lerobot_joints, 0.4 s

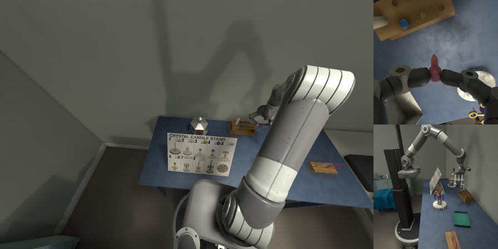R joints 10 38 -8 92 -9 58 68, 634 -165 213, 1 0 -100, -24 -97 0, 12, tips 0 -20 157, 30 95 176, 0 16 159, -30 108 171. Torso joints 865. Base. Camera 11 176 905, 57 15 -80, 26 -97 0
{"j1.pos": 10.2, "j2.pos": 38.0, "j3.pos": -8.1, "j4.pos": 92.4, "j5.pos": -8.9, "j6.pos": 57.7, "j7.pos": 67.9, "grip.pos": 8, "thumb_x.pos": 0.0, "thumb_y.pos": -19.6, "thumb_z.pos": 157.1, "index_x.pos": 30.3, "index_y.pos": 95.4, "index_z.pos": 175.9, "middle_x.pos": 0.0, "middle_y.pos": 15.9, "middle_z.pos": 159.3, "ring_x.pos": -30.3, "ring_y.pos": 107.5, "ring_z.pos": 170.6, "t1.pos": 865.0, "forward.pos": 0.0, "left.pos": 0.0, "turn_left.pos": 0.0}

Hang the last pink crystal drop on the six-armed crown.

{"j1.pos": 21.4, "j2.pos": 29.4, "j3.pos": -3.1, "j4.pos": 104.1, "j5.pos": -12.3, "j6.pos": 54.1, "j7.pos": 37.8, "grip.pos": 0, "thumb_x.pos": 0.0, "thumb_y.pos": -4.6, "thumb_z.pos": 149.1, "index_x.pos": 30.3, "index_y.pos": 94.2, "index_z.pos": 175.8, "middle_x.pos": 0.0, "middle_y.pos": -9.1, "middle_z.pos": 143.4, "ring_x.pos": -30.3, "ring_y.pos": 107.3, "ring_z.pos": 171.0, "t1.pos": 865.0, "forward.pos": 0.0, "left.pos": 0.0, "turn_left.pos": 0.0}
